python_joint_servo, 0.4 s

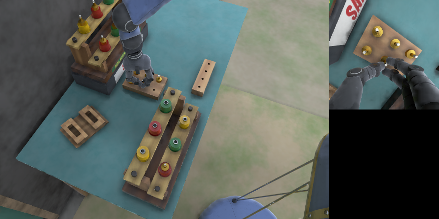R joints 90 36 -125 86 -59 3 -71, 786 -316 66, -7 -4 -100, -84 -53 8, 0, tips 0 -9 177, 15 14 178, -15 4 176. Torso joints 889. Base. Camera 425 231 944, 20 -46 -86, -90 -43 2
arm.servo_j([1.570, 0.620, -2.183, 1.502, -1.033, 0.059, -1.242])
arm.gripper.move(0.000)
arm.move_thumb(0.000, -0.009, 0.177)
arm.move_index(0.015, 0.014, 0.178)
arm.move_middle(-0.015, 0.004, 0.176)
torso.move(0.889)
base.move(0.000, 0.000, 0.000)

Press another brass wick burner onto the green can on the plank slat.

arm.servo_j([1.616, 0.640, -2.168, 1.547, -1.077, 0.071, -1.227])
arm.move_thumb(0.000, 0.004, 0.171)
arm.move_index(0.015, 0.001, 0.174)
arm.move_middle(-0.015, 0.001, 0.174)
